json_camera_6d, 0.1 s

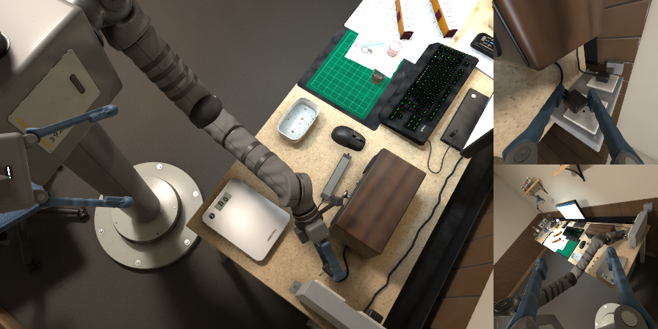R -198 -11 560, 82 -16 55, 15 99 6, 124. L 228 273 973, 45 85 28, 21 21 -96, 48. Camera 1092, 1 -36 -93
{"right": {"position": [-0.198, -0.011, 0.560], "rotation": [0.549, -0.033, -0.835, 0.149, 0.987, 0.059], "gripper": 0.124}, "left": {"position": [0.228, 0.273, 0.973], "rotation": [0.870, -0.486, 0.086, 0.210, 0.208, -0.955], "gripper": 0.048}}

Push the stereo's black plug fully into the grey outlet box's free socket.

{"right": {"position": [-0.198, -0.011, 0.560], "rotation": [0.549, -0.033, -0.835, 0.150, 0.987, 0.059], "gripper": 0.124}, "left": {"position": [0.235, 0.279, 0.968], "rotation": [0.815, -0.504, 0.285, 0.404, 0.141, -0.904], "gripper": 0.039}}
